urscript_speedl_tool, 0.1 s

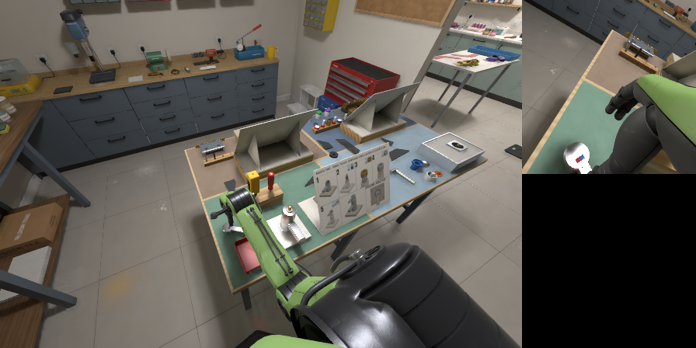R -132 671 432, -9 100 -4, -38 0 93, 78, tips 15 0 125, 24 93 125, 6 93 125, -10 40 66. Base. Head -33 46. Camera 804, 0 72 70, 100 0 0

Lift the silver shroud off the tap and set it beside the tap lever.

speedl(in_tool([-0.105, -0.048, -0.195, 0.01, -0.04, 0.36]), a=5)
rq_move(48)
set_thumb([0.000, 0.000, 0.000])
set_index([0.000, 0.000, 0.000])
set_middle([0.000, 0.000, 0.000])
set_ring([0.000, 0.000, 0.000])
set_base([0.000, 0.000, 0.00])
set_head([0.00, 0.00])
